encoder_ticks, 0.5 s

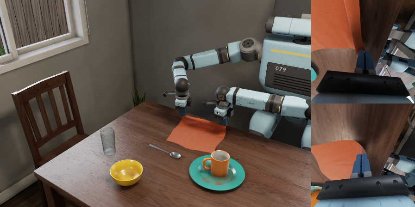R joints 55 62 -55 104 79 -104 -70, 539 -437 85, -13 -3 -99, -95 -28 13, 1. L joints 80 -12 -88 70 86 -92 -13, 498 -216 76, -13 2 -99, -99 9 13, 2. Torso joints 158. Camera 1816 352 939, -70 -53 -47, -59 81 -3
2674,2759,1424,3234,2941,866,1251,1,2953,1907,1042,2849,3029,1001,1904,2,158

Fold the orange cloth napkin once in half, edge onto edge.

2804,2642,1323,3000,3012,830,1488,0,2951,1905,1095,2672,3087,1017,2081,0,158
